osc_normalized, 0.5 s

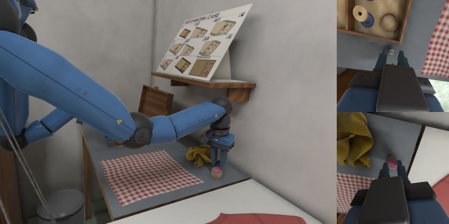R 714 -156 59, 16 6 -98, 35 -94 0, 25. L 393 255 51, 34 0 -94, 1 -100 0, 32. Base. Camera 185 -682 420, 47 85 -24, 88 -47 6

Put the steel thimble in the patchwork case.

[0.002, -0.001, 0.003, 0.000, 0.000, 0.000, 0.46, 0.008, 0.013, -0.145, 0.000, 0.000, 0.000, 0.31, 0.000, 0.000, 0.000]
